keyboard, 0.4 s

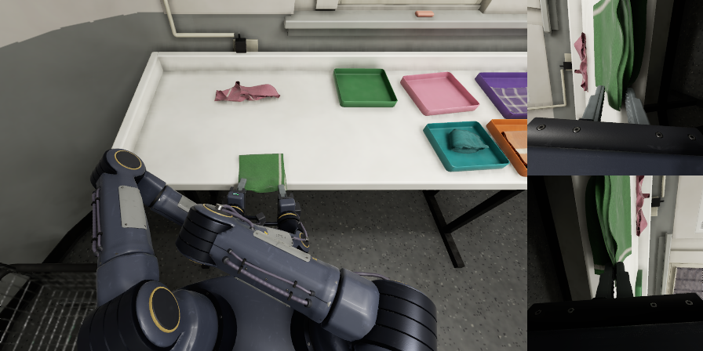R 61 738 436, -10 24 97, -3 -97 24, 3. L -71 739 451, 15 32 94, -5 95 -31, 29. Base. Head 0 56. Camera 749, 0 83 56, 100 0 0

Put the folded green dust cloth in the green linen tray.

R> x2 L> s2 x15
